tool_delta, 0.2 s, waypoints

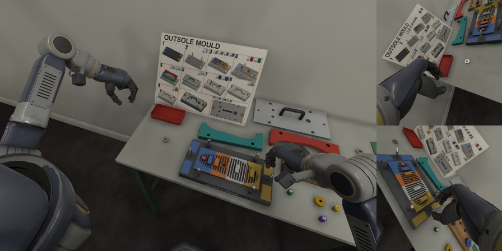R 251 500 243, -1 100 1, -16 -1 99, 27, tips 15 25 125, 23 68 126, 6 68 125, -10 41 66, -22 39 60. L -222 443 485, 1 100 0, -91 0 -42, 24, tips 15 -27 125, 23 -66 125, 7 -66 125, -10 -40 66, -21 -39 59. Base. Camera 607, 0 77 64, 100 0 0

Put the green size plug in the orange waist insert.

R435460540501499484499t500501500i500500500m500500500r500500499l500500500 L500500500500500501501t500501500m500500500r500500499l500500499 B500501500
